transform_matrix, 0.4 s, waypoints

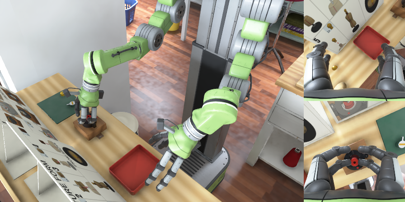R 577 -154 64, 32 -11 -94, -36 -93 -1, 15, tips 19 -15 131, 18 16 131, -18 16 131, -18 -16 131. L 565 223 166, 47 -36 -81, -74 -66 -13, 126, tips 18 74 147, 18 -74 147, -18 -74 147, -18 74 147. Base. Camera 864 494 781, -52 -51 -68, -71 71 1
right matrix: 0.877 -0.357 0.320 0.577 -0.340 -0.934 -0.111 -0.154 0.339 -0.011 -0.941 0.064; gripper: 0.015; thumb: 0.019 -0.015 0.131; index: 0.018 0.016 0.131; middle: -0.018 0.016 0.131; ring: -0.018 -0.016 0.131
left matrix: 0.485 -0.740 0.466 0.565 -0.660 -0.660 -0.360 0.223 0.574 -0.132 -0.808 0.166; gripper: 0.126; thumb: 0.018 0.074 0.147; index: 0.018 -0.074 0.147; middle: -0.018 -0.074 0.147; ring: -0.018 0.074 0.147
base: 0.000 0.000 0.000

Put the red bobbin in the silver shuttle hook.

right matrix: 0.877 -0.358 0.321 0.577 -0.340 -0.934 -0.111 -0.154 0.339 -0.012 -0.941 0.063; gripper: 0.023; thumb: 0.019 -0.021 0.131; index: 0.018 0.022 0.131; middle: -0.018 0.018 0.129; ring: -0.018 -0.018 0.129
left matrix: 0.485 -0.740 0.466 0.565 -0.659 -0.660 -0.360 0.223 0.574 -0.133 -0.808 0.166
